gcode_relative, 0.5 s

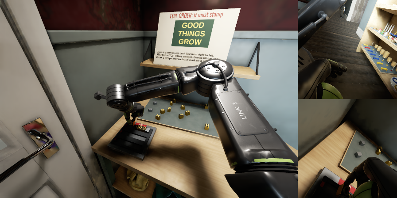R 520 -153 920, 0 0 -100, 68 -73 0, 9, tips 16 31 124, 16 64 125, 7 45 62, -10 43 56, -22 42 51. L -62 380 401, -65 51 -56, 66 75 -7, 96, tips 15 12 123, 21 -106 124, 4 -106 125, -13 -107 122, -28 -104 102. Base. Head -26 31. Camera 102 -39 1297, 77 -38 -51, -44 -90 0

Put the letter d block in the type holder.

T1 G91 G1 X0.9 Y-1.7 Z-11.7 A-0.1 B0.1 C-0.7 S0.0
T1 M100 (thumb) 1.0 -1.0 0.0
T1 M100 (index) 0.1 0.2 0.1
